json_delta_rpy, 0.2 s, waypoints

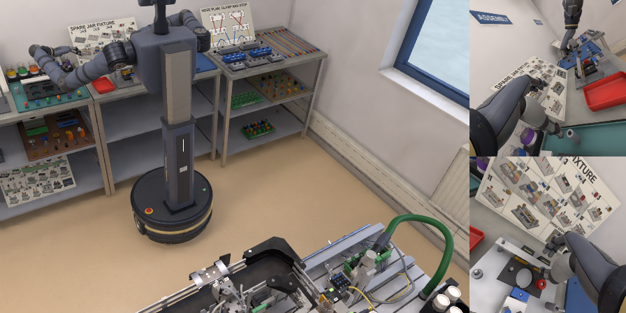R 526 13 109, 2 2 -100, 100 -1 2, 29, tips 15 25 124, 24 69 126, 6 69 125, -10 40 66, -21 39 60. L 581 329 143, 15 -48 -86, -25 83 -50, 96, tips 15 12 123, 21 -106 124, 4 -106 125, -13 -107 122, -28 -104 102. Base. Camera -1597 701 1247, 61 -45 -65, -53 -84 8

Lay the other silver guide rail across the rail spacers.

{"right": {"position": {"x": 7.0, "y": -25.2, "z": 14.8}, "rotation": {"roll": -0.1, "pitch": 0.1, "yaw": 0.0}, "thumb": {"thumb_x": 0.2, "thumb_y": 0.5, "thumb_z": 0.1}, "index": {"index_x": 0.0, "index_y": 0.2, "index_z": 0.0}, "middle": {"middle_x": 0.0, "middle_y": 0.2, "middle_z": 0.0}, "ring": {"ring_x": 0.0, "ring_y": -0.1, "ring_z": 0.0}, "little": {"little_x": 0.6, "little_y": 0.1, "little_z": -0.7}}, "left": {"position": {"x": 0.0, "y": -0.2, "z": 0.0}}}
